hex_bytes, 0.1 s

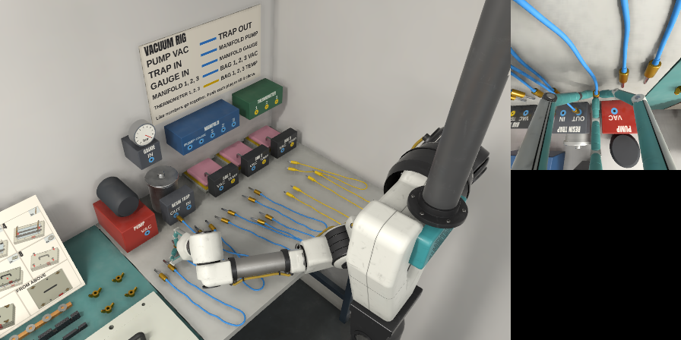R -243 1072 905, -41 70 59, -91 -36 -20, 8, tips 0 -13 199, 10 7 199, -6 3 197. Base. Camera 1101, 0 64 77, 100 0 0

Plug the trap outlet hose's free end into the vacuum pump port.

7FB8408187D67DD7E1FFF8008008007FD7F27FE800800800800800800
